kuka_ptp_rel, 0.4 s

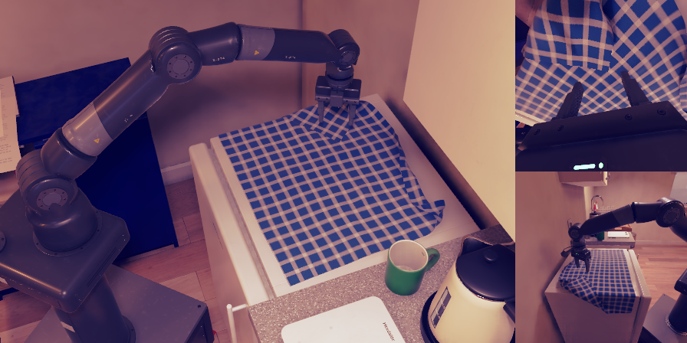R joints 39 51 -9 58 7 73 -62, 586 -510 925, -1 0 -100, 25 -97 -1, 68. Camera -564 -896 2038, 59 33 -74, 44 -90 -5

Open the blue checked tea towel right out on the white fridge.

PTP_REL {A1 0.94, A2 2.07, A3 4.55, A4 0.93, A5 -3.39, A6 -3.60, A7 -18.21}
